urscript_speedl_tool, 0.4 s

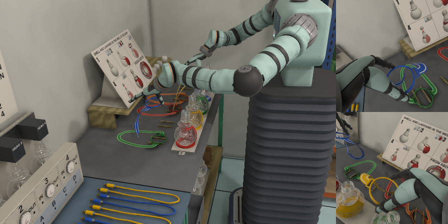R 92 580 1448, -7 91 -42, -98 2 21, 81, tips 14 4 107, 23 83 106, 4 129 85. L -86 579 1180, 7 93 36, 99 -1 -17, 81, tips 15 -2 106, 23 -81 107, 3 -129 85. Base. Camera 1596, -2 47 88, 100 5 0

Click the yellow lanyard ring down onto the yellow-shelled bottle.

speedl(in_tool([0.144, -0.019, 0.065, 0.01, -0.03, -0.03]), a=5) # right
rq_move(18) # right
set_thumb([0.000, 0.000, 0.000]) # right
set_index([0.000, 0.000, 0.000]) # right
set_middle([0.000, 0.000, 0.000]) # right
speedl(in_tool([-0.079, -0.010, -0.031, 0.01, 0.02, -0.03]), a=5) # left
rq_move(15) # left
set_thumb([0.000, 0.000, 0.000]) # left
set_index([0.000, 0.000, 0.000]) # left
set_middle([0.000, 0.000, 0.000]) # left
set_base([0.000, 0.000, 0.000])
